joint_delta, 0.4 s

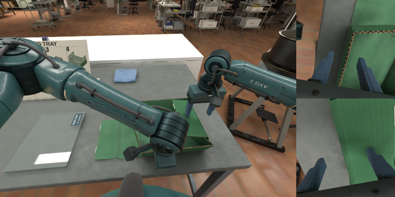R joints 70 52 -67 108 -99 100 -128, 441 -237 109, 0 1 -100, -1 100 1, 76. L joints 99 -1 -107 115 75 -79 30, 318 -63 75, 30 1 -95, 95 1 30, 44. Torso joints 372. Base. Head -6 41. Camera 112 -8 488, 75 -7 -66, -10 -100 0

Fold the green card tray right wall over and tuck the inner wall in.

R498498495498494501501499 L460493453468445529498500 B500500500
